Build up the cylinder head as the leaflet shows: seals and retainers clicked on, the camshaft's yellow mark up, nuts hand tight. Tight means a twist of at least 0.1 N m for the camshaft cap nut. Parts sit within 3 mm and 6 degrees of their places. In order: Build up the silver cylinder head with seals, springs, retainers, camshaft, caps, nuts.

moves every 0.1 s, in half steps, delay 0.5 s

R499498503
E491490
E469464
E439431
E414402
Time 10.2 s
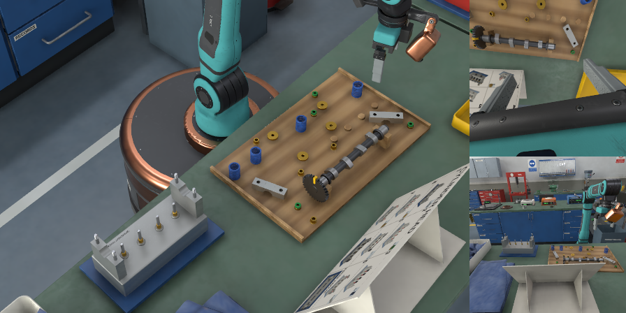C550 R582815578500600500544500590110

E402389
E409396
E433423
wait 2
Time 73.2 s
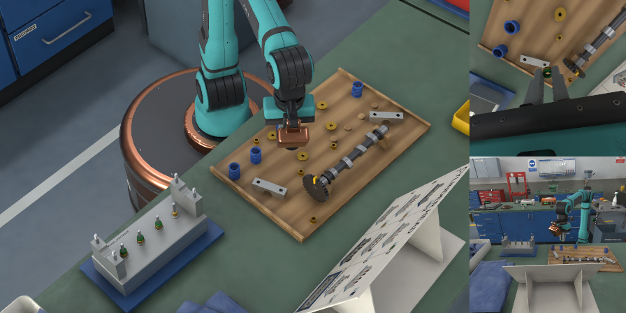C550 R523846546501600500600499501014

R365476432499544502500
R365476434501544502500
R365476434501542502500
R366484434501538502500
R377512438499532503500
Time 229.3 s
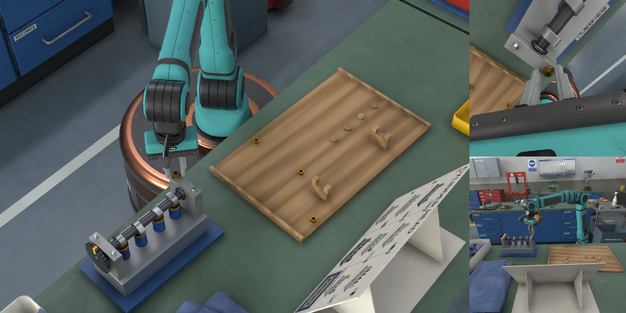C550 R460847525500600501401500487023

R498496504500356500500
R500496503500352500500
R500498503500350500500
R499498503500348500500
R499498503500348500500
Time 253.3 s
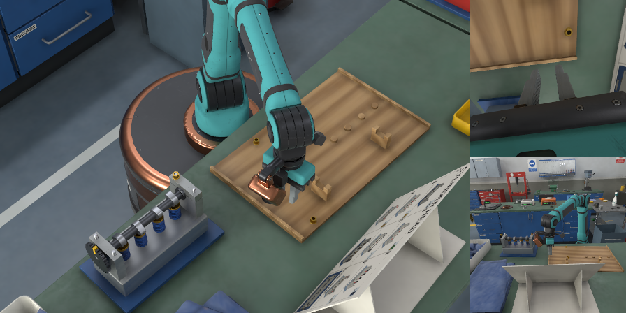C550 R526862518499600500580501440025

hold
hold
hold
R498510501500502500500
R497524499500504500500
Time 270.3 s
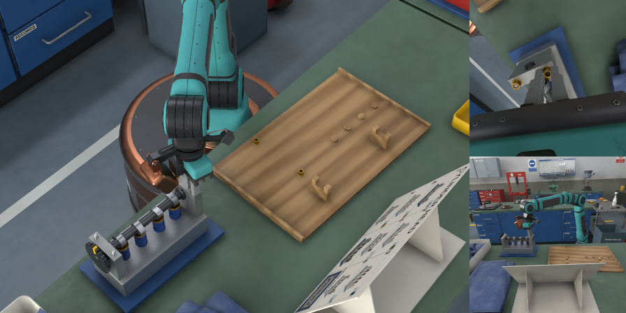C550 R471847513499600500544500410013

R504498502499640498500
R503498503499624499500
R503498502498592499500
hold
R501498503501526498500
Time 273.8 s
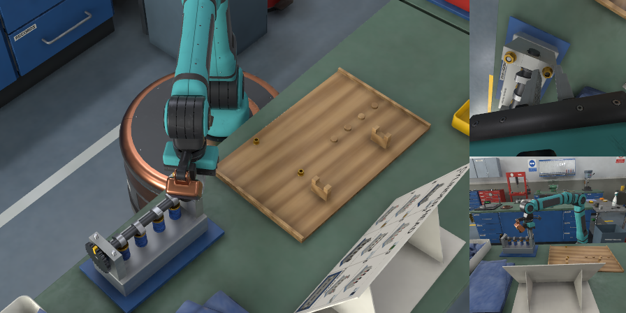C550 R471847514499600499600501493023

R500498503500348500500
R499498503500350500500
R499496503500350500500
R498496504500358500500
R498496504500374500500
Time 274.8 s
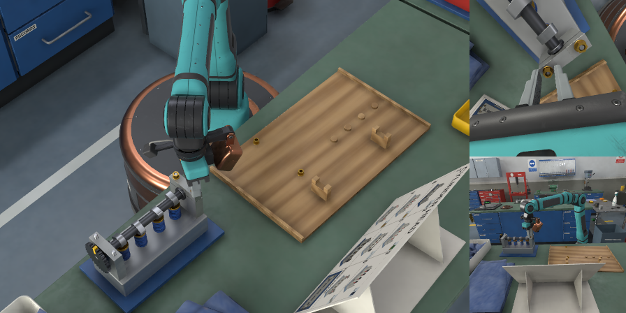C550 R471847514500600500463501593023

hold
R500498503500516500500
R500498503500542500500
R500498503500578500500
R500498503500610500500
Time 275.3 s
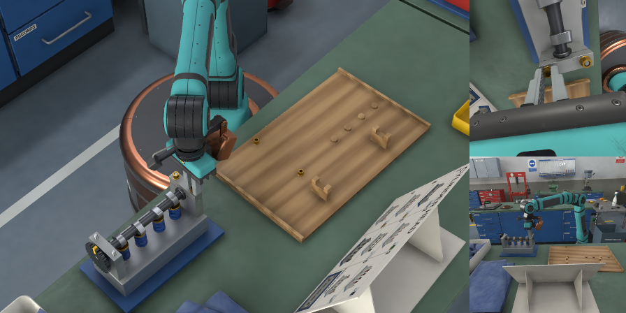C550 R471847514501600500434500575013

R501498503500632500500
R499498502500644500500
R499498504500648500500
R500498504500650500500
R499498504498650500500
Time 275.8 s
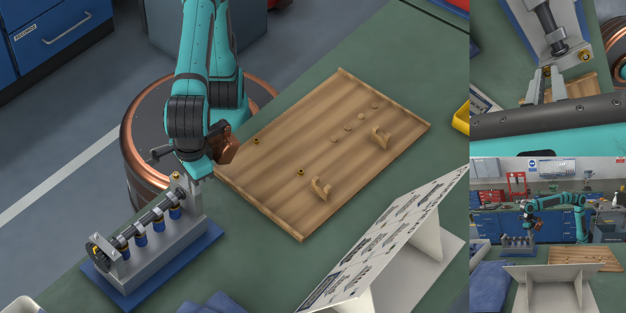C550 R471847514500600500455500589013

R499498503498652501500
R499498503500652500500
R499498504500652500500
R500498504498650499500
R499498504500650500500
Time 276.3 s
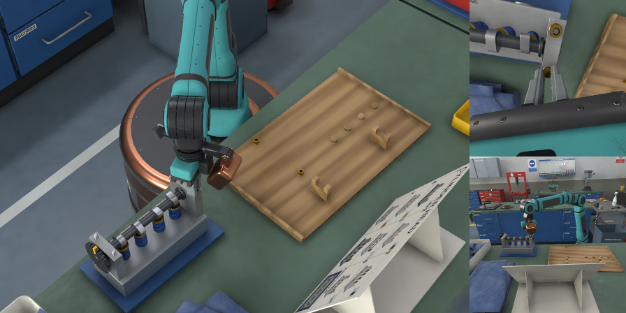C550 R471847514500600500548500588013

R499498504500652500500
R500498504500652500500
R501498504500652500500
R500498504500650500500
R501498504500650500500
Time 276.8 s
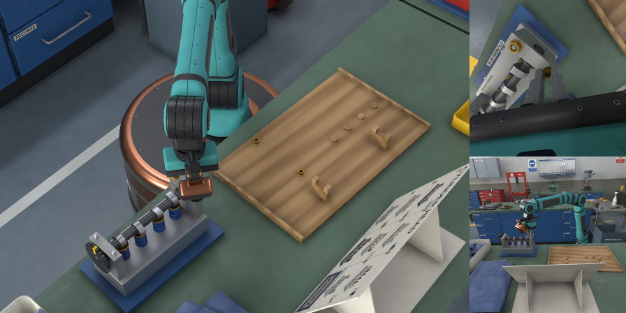C550 R471847514500600500600500505013

R500498503500650500500
R501498503500652500500
R501498504500652500500
R500496504500652500500
R500496504500652500500
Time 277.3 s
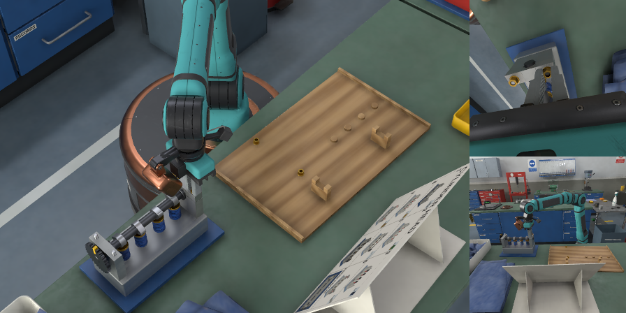C550 R471847513500600500557500418013

R501496502500652500500
R501496502500644500500
R501496501499628499500
R500496503500598497500
R501496503499562497500
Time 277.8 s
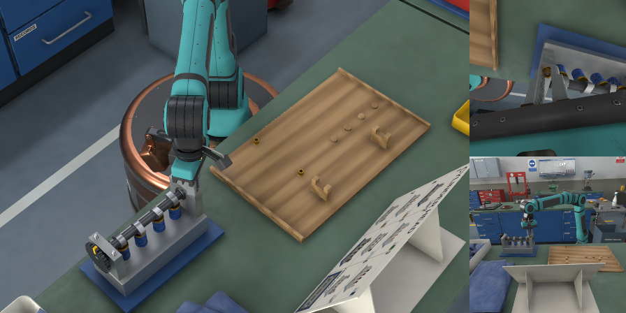C550 R471848514499600500459500409013

hold
hold
R500496502
R500496502500500500500
hold
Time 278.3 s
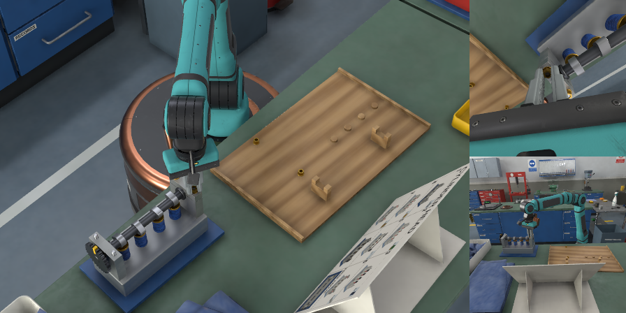C550 R471848514500600501404500472013

hold
hold
R500496502500498500515
R500496502500498500510
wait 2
R500498502498488500500
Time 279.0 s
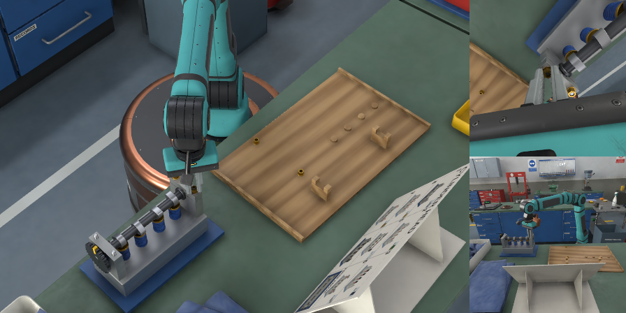C550 R471848514500600501402500481013

R500498502498460500500
R500496502500426500500
R499496504500392500500
R499496502500370500500
R498498503500358500500
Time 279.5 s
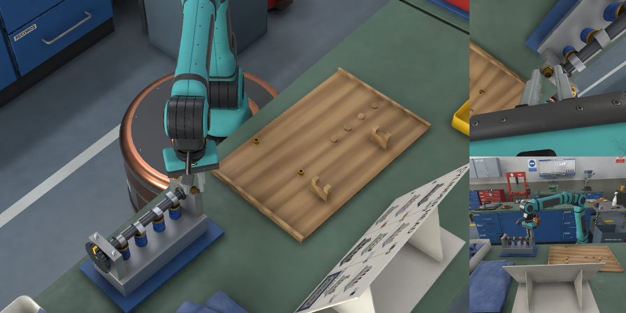C550 R471847514500600501402500480023

R500498503500352500500
R500498503500350500500
R499496503500348500500
R499496502500348500500
R498496502500348500500
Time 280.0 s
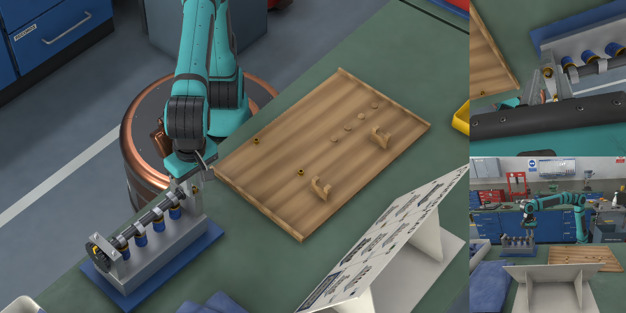C550 R471847513500600501430500429023

R500496502498350500500
R499496504498350499500
R500496504498350499500
R499498504500348500500
R500498503500348500500
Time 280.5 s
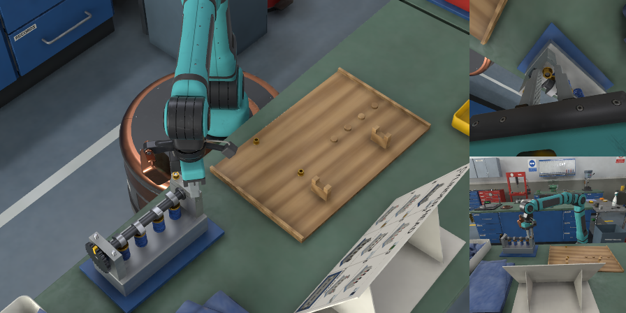C550 R471847513499600501524501403023

R499498503500348500500
R498496502500350500500
R498496502500350500500
R500496502500350500500
R499498502501348498500
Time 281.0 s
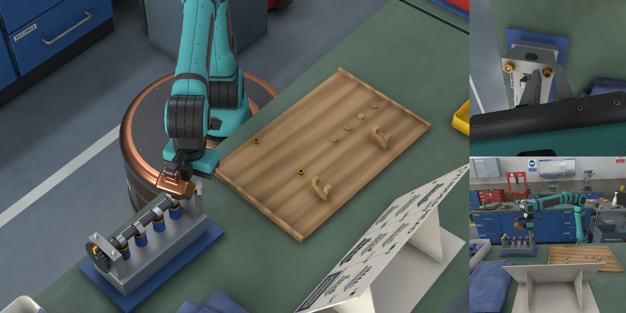C550 R472847514499600500595501469023

R499498502501348498500
R499498501501348499500
R499498503500350500500
R499498503500350500500
R499496504500356500500
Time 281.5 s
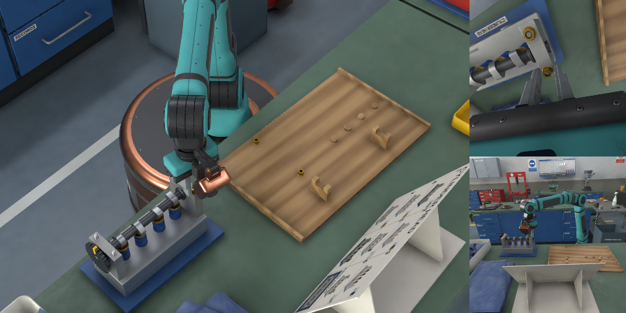C550 R471847514500600499576501565023

R498496502500370500500
R498496501500396500500
R499498502500434500500
R499498502500466500478
hold
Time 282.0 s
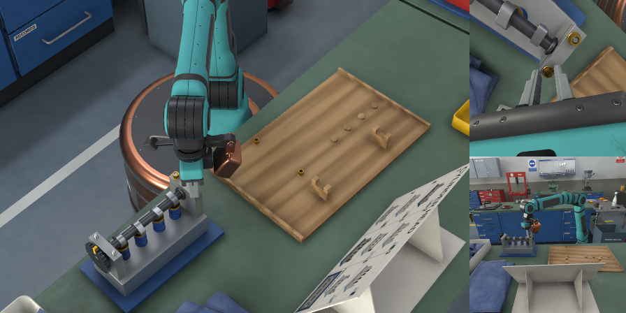C550 R471847514500600500484500599023

hold
hold
R500496503500512500500
R500498503500538500500
R500498503500572500500
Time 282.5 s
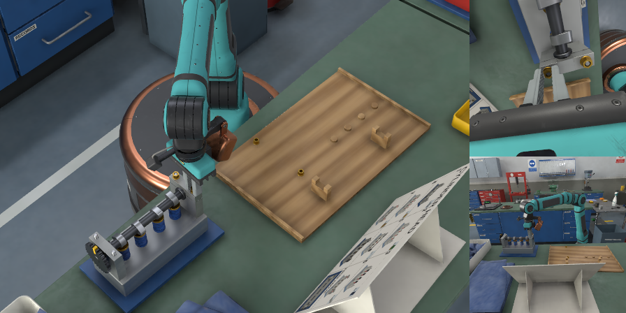C550 R471847514500600500434500575013

R500496503500606500500
R501496503498630499500
R501498503498642499500
R501498502498648500500
R500498502498650500500
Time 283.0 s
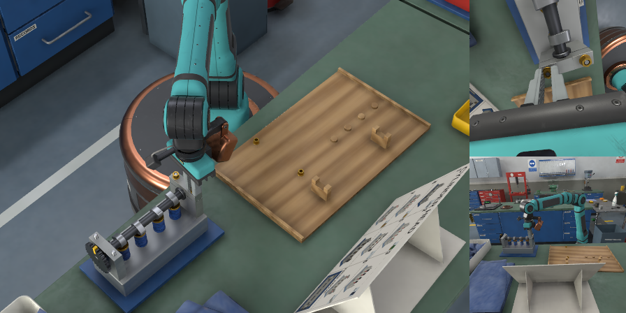C550 R471847514500600500441500581013

R500498502498652500500
R501498502498652501500
R501496502498652501500
R501496501499652499500
R502498501498652499500
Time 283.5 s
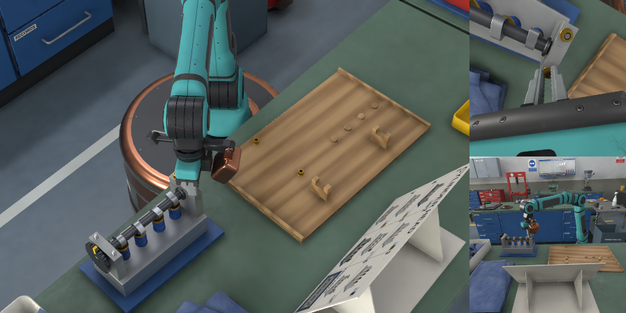C550 R471847514500600500525500597013

R499498502498652499500
R500498502498652500500
R500498500498654500500
R498498500500654500500
R498498501500652500500
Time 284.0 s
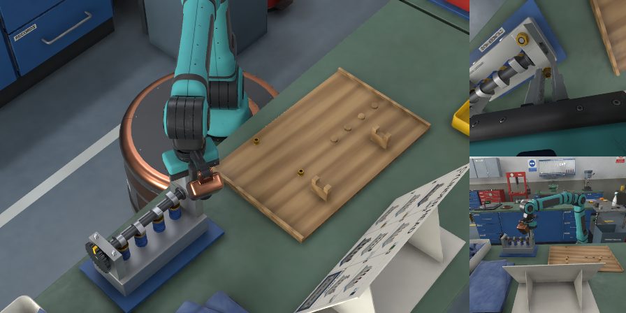C550 R471848514500600500595500530013

R498498501500652500500
R499498501500652500500
R499498502499652502500
R499498502499652502500
R500498502500652500500
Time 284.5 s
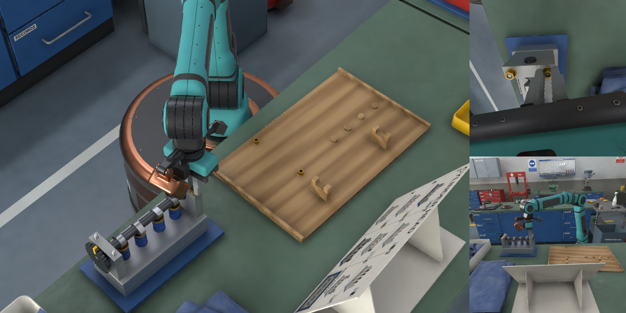C550 R471848514500600500575500434013

R498498502500652500500
R499496502500652500500
R499496503500646500500
R500496503500632500500
R500496503500606500500
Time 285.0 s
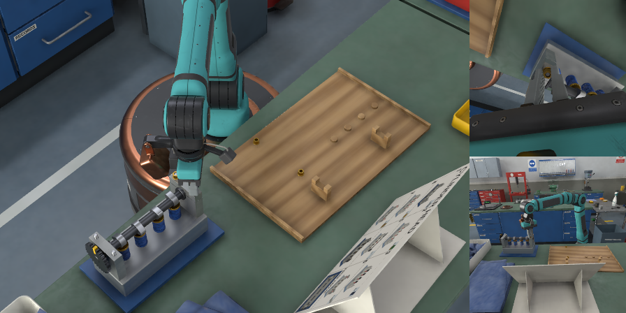C550 R471848513499600500483500402013

R501496503500570500500
hold
hold
hold
hold
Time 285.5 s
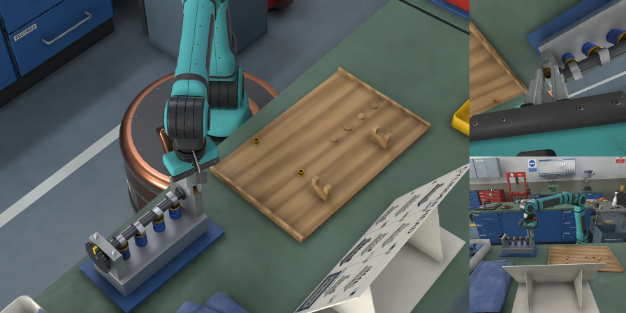C550 R471848514500600500409500459013

hold
R500496502500500498514
R500496502500500498510
hold
hold
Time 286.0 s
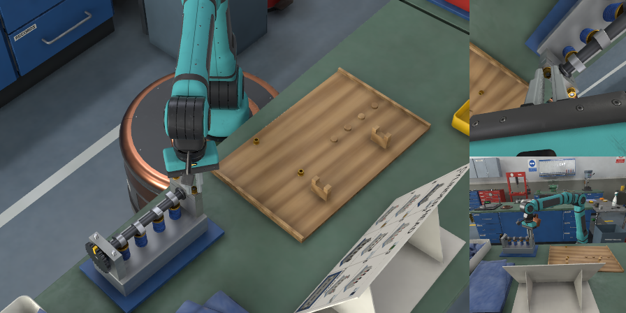C550 R471848514499600501402500481013

R499498504500490500500
R499498504500464500500
R499496504500432500500
R499496504500398500500
R499496504500374500500
R498498504500360500500
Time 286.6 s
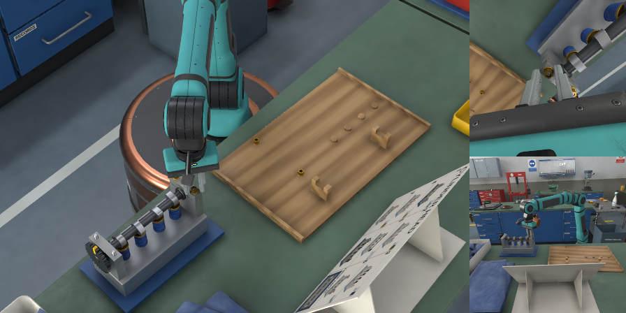C550 R471848514500600501402500481023

R500498503498352499500
R500498503499350498500
R499498503500350500500
R499498503498350501500
R498498502498348500500
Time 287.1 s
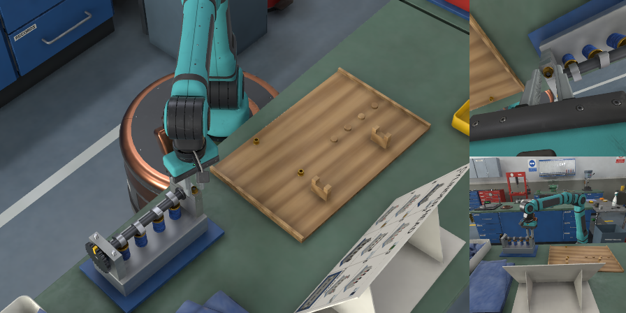C550 R471847514500600501421501439023

R498496502498348500500
R499496504500348500500
R499496502500350500500
R500496503500350500500
R500496503500350500500
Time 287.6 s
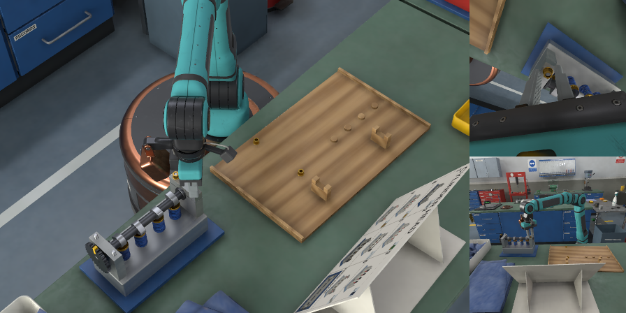C550 R471848513499600501509501400023

R499498503500348500500
R499498502500348498500
R498498502500348498500
R499496504500350498500
R499496504500350500500
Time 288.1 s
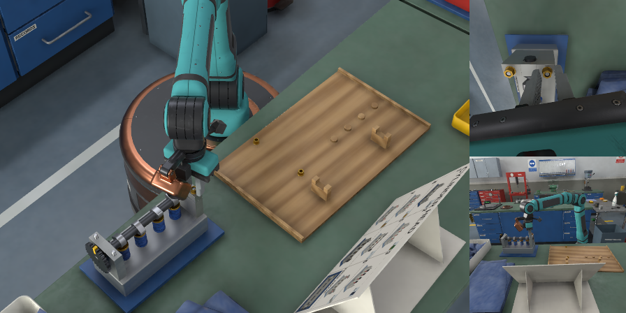C550 R472848514499600500590501456023

R499496502500348500500
R499498501500348500500
R498498501500348500500
R499498503500350500500
R499496504500354500500
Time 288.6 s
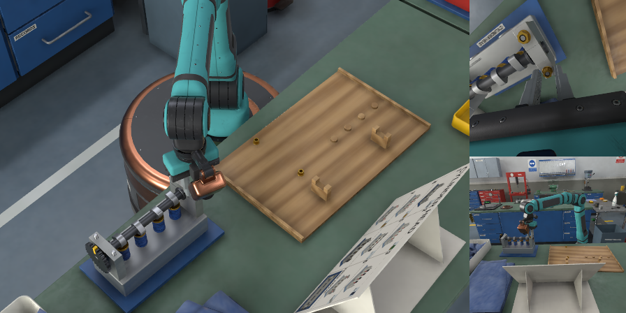C550 R471848514500600500584500554023

R500496504500368500500
R500496502500390500500
R499498502500426500500
R499498502500460500478
hold
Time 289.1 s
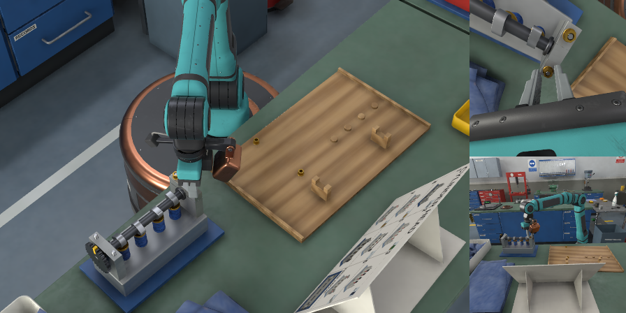C550 R471848514500600500498500600023

hold
hold
R500498500500508500500
R501498501500532500500
R500498503500562500500
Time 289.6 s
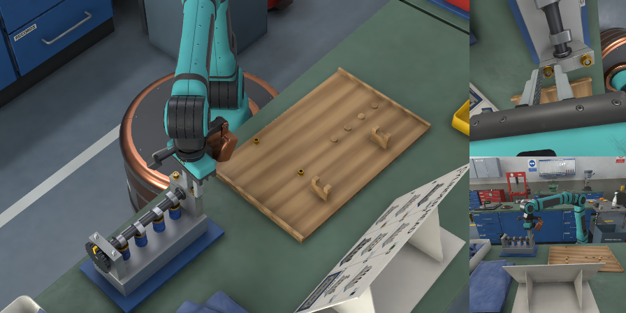C550 R471848514500600500435500576015

R499498502498600499500
R499498502498628499500
R499498502498644499500
R499498502498650499500
R500498502498654500500
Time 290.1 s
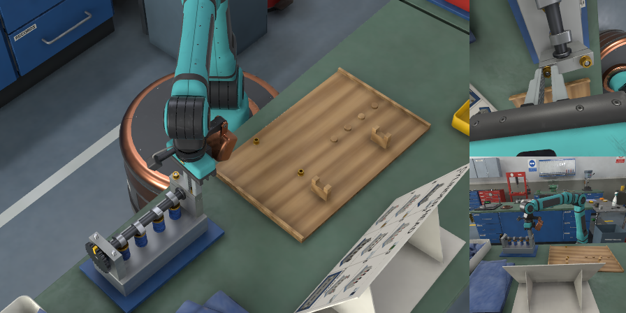C550 R471848514500600500437500578013

R498498502500654500500
R499498503500656500500
R499498503500654500500
R500498503499656501500
R500498503499654502500
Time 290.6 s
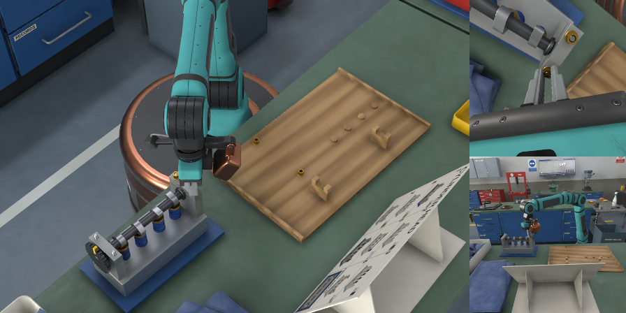C550 R471848514500600500512500599013

R501498503499656502500
R499498504500654500500
R500498504498656500500
R499498504498650500500
R499498503500634500500
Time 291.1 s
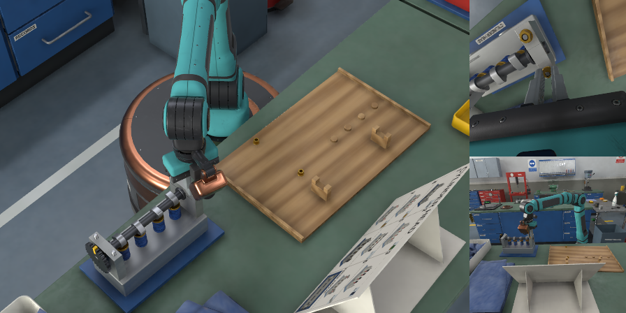C550 R471848514500600500592500539013

R500498503500610500500
R500498503500572500500
R501498503500540500500
hold
hold
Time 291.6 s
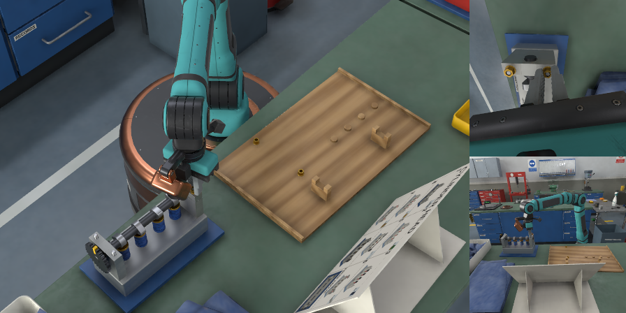C550 R471848514500600500580500440013

hold
hold
R501498503500520500500
R501498503500544500500
R501496503500574500500
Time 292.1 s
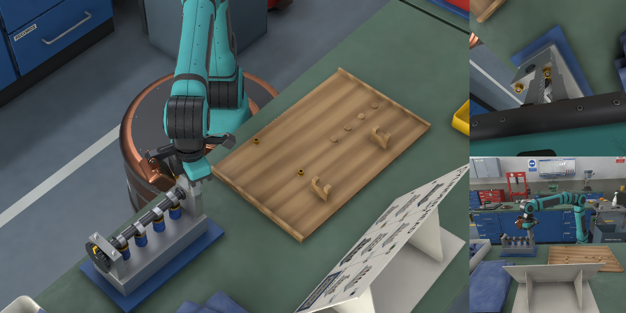C550 R471848514499600500542500409013

R501496503500594500500
R501496502500608500500
R502496502500612498500
R500498502500604498500
R500498502500588498500
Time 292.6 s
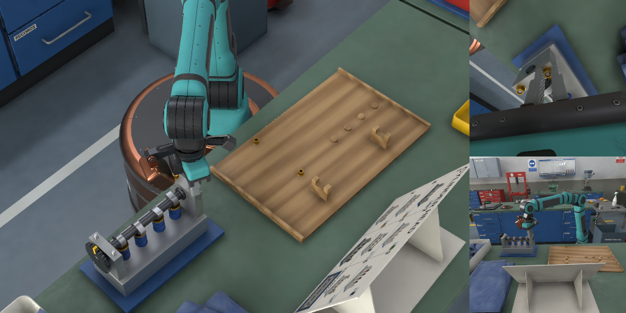C550 R471848514499600500533500406013

R499498503500560500500
R499498503500534500500
hold
hold
hold
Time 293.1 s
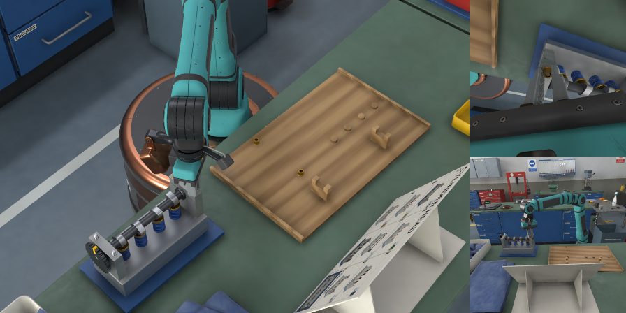C550 R471848513499600501467500406014

hold
R498498504500500500514
R498498504500500500504
hold
hold
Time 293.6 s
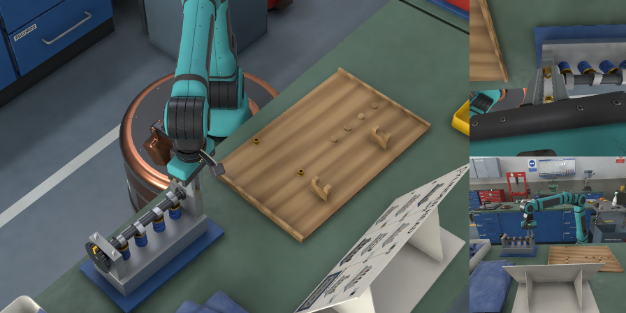C550 R471848513500600500444500417014

R499494503
R501480504
R502466511
R515460533500494500500
R530468562500486500500
R545490585500466500500
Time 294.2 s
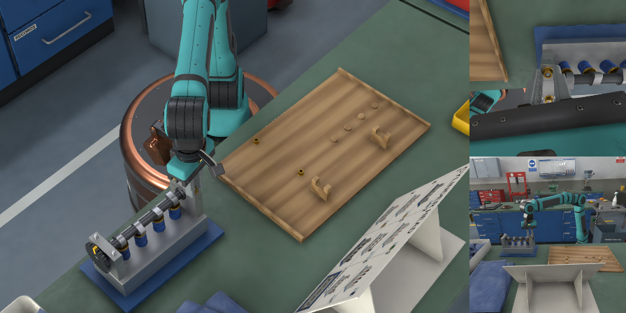C550 R471848514500600501443500417018

R553514601500446500507
R556532604500430500500
R555540604500422500500
R556544605500418500500
R556546608500418498500
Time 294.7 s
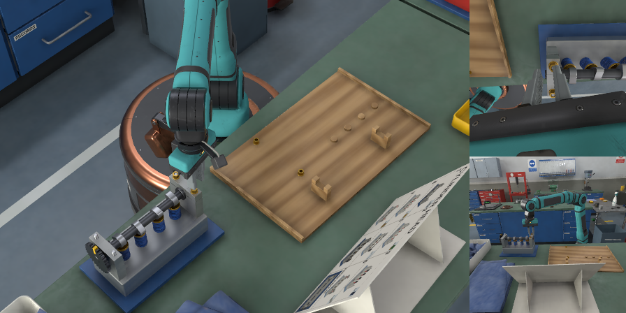C550 R473843517500600501446500416018

R557546609500416498500
R558544609500418498500
R557544606500418500500
R556544606500418500500
R554544606500416500500
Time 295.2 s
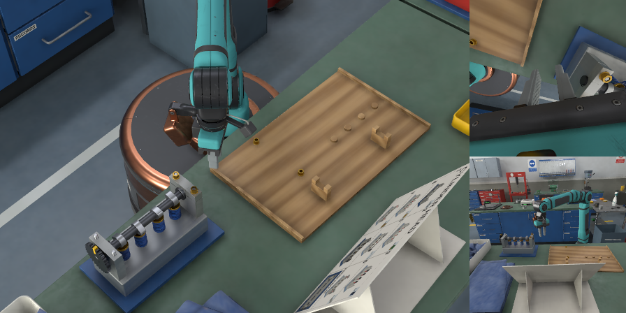C550 R484849536499600500486500401025

R554546608500418500500
R554546607500426500500
R550546602501438498500
R539546578501458499500
R525542552
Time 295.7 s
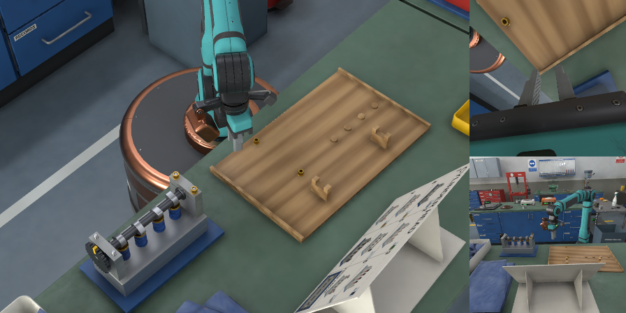C550 R495858557499600500541500409025

R514530527
R505516514
hold
hold
hold
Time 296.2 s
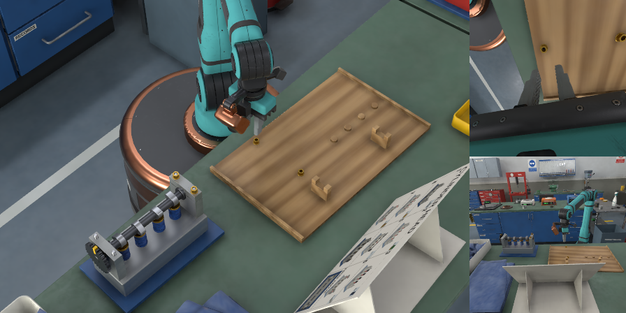C550 R506868576499600500578501438025

hold
R498502501500494500500
R500508500500488500500
R500516500500476500500
R502524499499468498500
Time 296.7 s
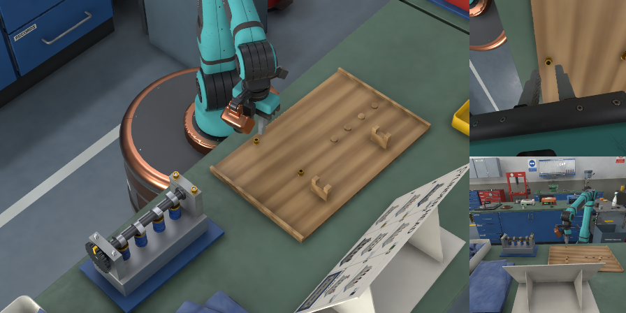C550 R508872580499600500581501441025

R500528500499462498500
R500530500499460498500
R498530501500464500500
R498528501500470500500
R498530501
R498530501498490501500
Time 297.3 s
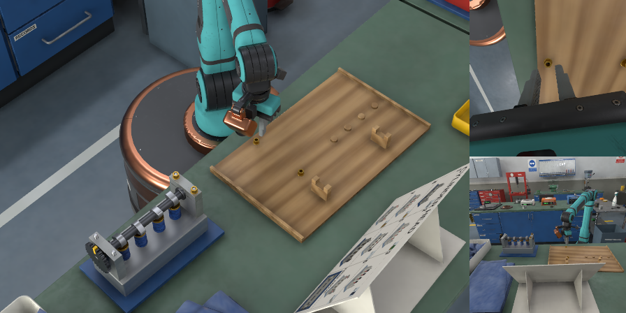C550 R508874579499600500586501449025

R499522503
R499512502
hold
R499500502500500500475
hold
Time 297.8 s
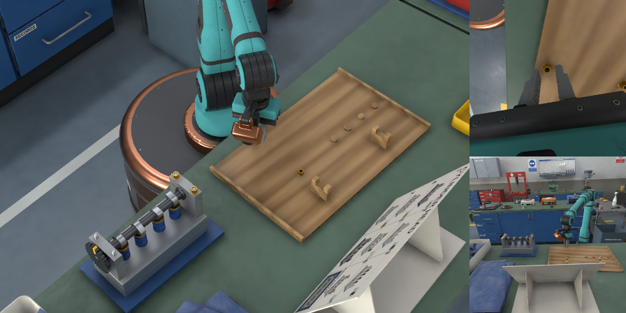C550 R508880579500600500595500470025

hold
hold
R498496501
R500480500
R500464500
